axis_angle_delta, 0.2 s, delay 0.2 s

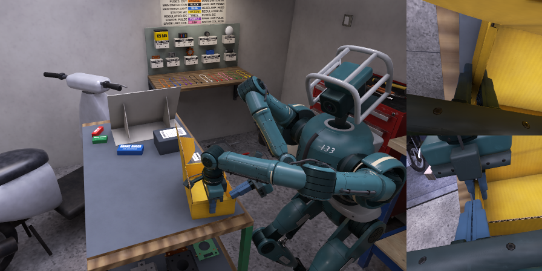R 457 30 952, 90 -6 -43, -7 -100 -1, 0. L 530 16 901, 0 0 -100, -16 -99 0, 8. Base. Camera 822 690 1596, -31 -82 -49, -94 35 1

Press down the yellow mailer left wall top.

right position: 0.0 -0.1 -1.2; gripper: 0.5
left position: 0.0 0.0 0.0; rotation: -0.99 -0.08 -0.07 0.2; gripper: 0.6
